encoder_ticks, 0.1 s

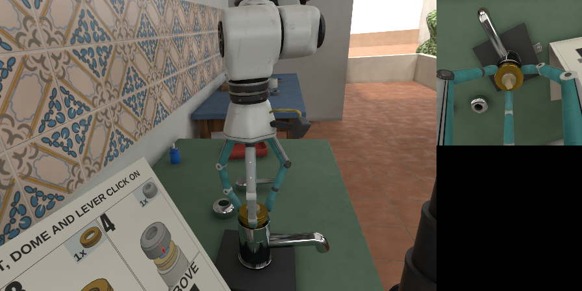R joints 73 21 -96 105 71 -83 72, 496 33 122, 0 0 -100, 97 24 0, 45, tips 0 -29 199, 24 15 199, -26 14 199. Torso joints 492. Base. Camera 596 433 426, -11 -92 -39, -98 15 -8
2874,2285,959,3246,2853,1100,2872,45,0,-29,199,24,15,199,-26,14,199,492,0,0,2048

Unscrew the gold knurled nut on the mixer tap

2904,2285,928,3247,2874,1127,2510,30,0,-10,194,1,1,191,0,2,191,492,0,0,2048
